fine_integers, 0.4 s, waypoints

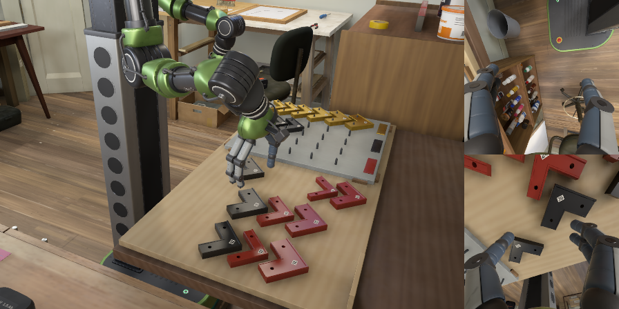R 456 -332 968, 1 1 -100, -37 -93 -1, 90, tips 0 -54 145, 12 53 147, -12 53 147. L 136 202 918, 26 -10 -96, -94 22 -27, 126, tips 0 75 145, 12 -74 147, -12 -74 147. Base. Camera 713 -1052 1420, -35 81 -48, 91 41 3
45569,-33152,96821,-30737,5895,-85,8992,0,-5397,14544,1151,5281,14664,-1152,5329,14675,13607,20212,91756,-18450,23376,-3561,12610,0,7516,14544,1151,-7406,14654,-1151,-7406,14654,0,0,0

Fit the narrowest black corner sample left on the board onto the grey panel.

46524,-50651,95987,-30962,5172,-68,9050,0,-5422,14541,1152,5317,14661,-1151,5335,14679,13624,20176,91760,-18451,23375,-3563,12610,0,7519,14542,1151,-7410,14652,-1152,-7410,14652,-9,8,1
